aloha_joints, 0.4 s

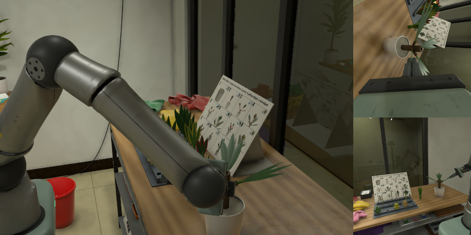R joints 49 35 6 94 55 77 -38, 531 -224 230, 44 72 -53, 28 45 85, 2. Torso joints 504. Base. Camera 230 -918 703, 26 89 -37, 96 -29 -2
[0.847, 0.604, 0.098, 1.648, 0.956, 1.350, -0.665, 0.01, 0.504, 0.000, 0.000, 0.000]

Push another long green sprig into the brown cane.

[0.836, 0.609, 0.102, 1.656, 0.963, 1.333, -0.668, 0.00, 0.504, 0.000, 0.000, 0.000]
